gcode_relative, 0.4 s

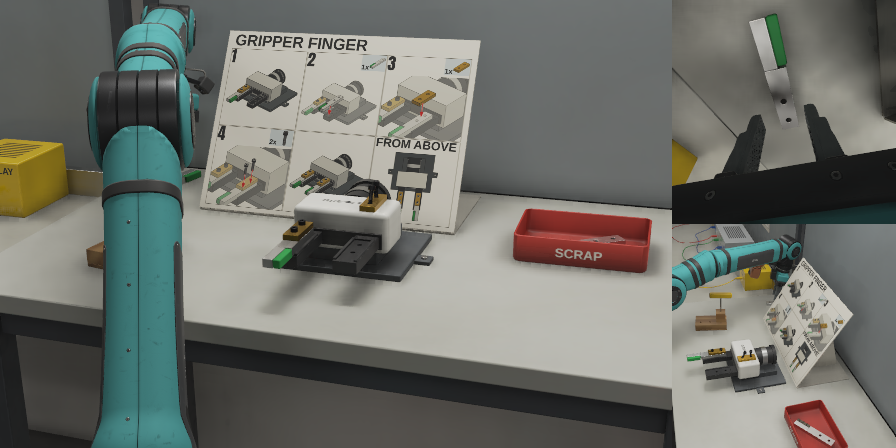R 900 334 47, -17 5 -98, -28 -96 0, 42. Base. Camera -666 -395 536, 91 25 -34, 26 -97 -2

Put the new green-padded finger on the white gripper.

G91 G1 X-2.5 Y-0.5 Z-16.1 A-0.1 B0.2 C0.0 S27.0
